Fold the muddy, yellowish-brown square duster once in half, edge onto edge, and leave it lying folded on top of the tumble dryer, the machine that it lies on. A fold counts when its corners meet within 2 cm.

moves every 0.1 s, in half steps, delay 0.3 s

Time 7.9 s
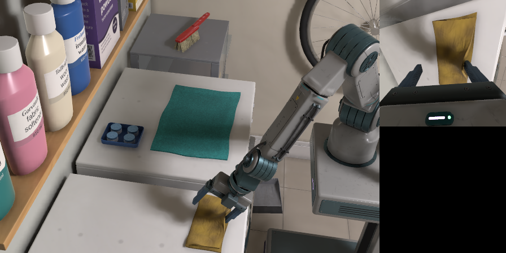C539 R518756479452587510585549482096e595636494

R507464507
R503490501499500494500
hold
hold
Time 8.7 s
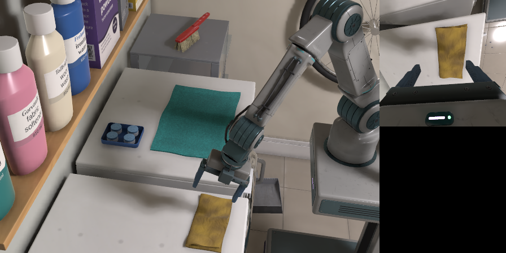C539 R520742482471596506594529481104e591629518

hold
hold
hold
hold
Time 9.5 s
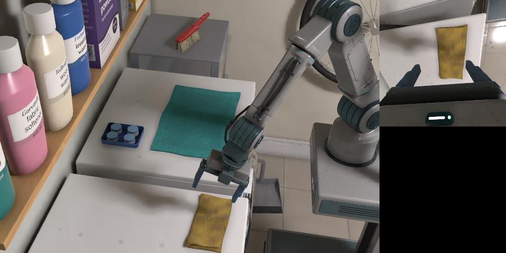C539 R520743482471596506594529481104e590629518

hold
hold
hold
hold
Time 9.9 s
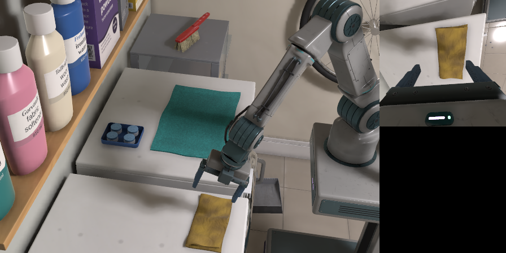C539 R520743482471596506594529481104e590629518

done
